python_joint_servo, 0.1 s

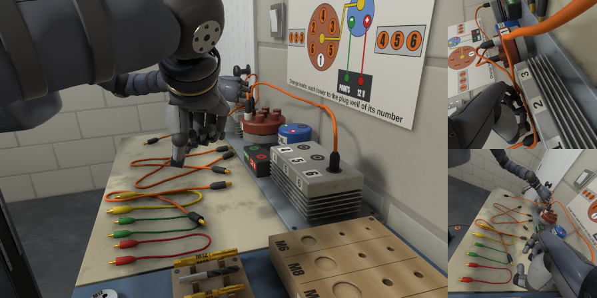R joints 36 82 -33 113 117 -74 -42, 391 -308 144, -16 6 -98, 34 94 0, 12, tips 17 28 107, 17 66 108, 6 43 74, -10 40 66, -22 39 60. L joints 38 44 -51 110 4 -45 -19, 641 192 102, 83 39 -40, -42 91 0, 5, tips 18 -33 106, 18 -62 108, 7 -44 69, -10 -40 62, -21 -40 55. Torso joints 704. Base. Camera 372 -721 321, 18 91 -37, 97 -21 -6
right.servo_j([0.624, 1.425, -0.578, 1.981, 2.038, -1.289, -0.733])
right.gripper.move(0.012)
right.move_thumb(0.017, 0.028, 0.107)
right.move_index(0.017, 0.066, 0.108)
right.move_middle(0.006, 0.043, 0.074)
right.move_ring(-0.010, 0.040, 0.066)
right.move_little(-0.022, 0.039, 0.060)
left.servo_j([0.662, 0.766, -0.893, 1.925, 0.068, -0.793, -0.340])
left.gripper.move(0.005)
left.move_thumb(0.018, -0.033, 0.106)
left.move_index(0.018, -0.062, 0.108)
left.move_middle(0.007, -0.044, 0.069)
left.move_ring(-0.010, -0.040, 0.062)
left.move_little(-0.021, -0.040, 0.055)
torso.move(0.704)
base.move(0.000, 0.000, 0.000)

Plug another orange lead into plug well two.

right.servo_j([0.624, 1.424, -0.579, 1.978, 2.037, -1.289, -0.734])
left.servo_j([0.657, 0.775, -0.890, 2.006, 0.069, -0.866, -0.337])
left.gripper.move(0.015)
left.move_thumb(0.018, -0.026, 0.108)
left.move_index(0.017, -0.068, 0.107)
left.move_middle(0.007, -0.043, 0.074)
left.move_ring(-0.010, -0.041, 0.065)
left.move_little(-0.021, -0.040, 0.059)
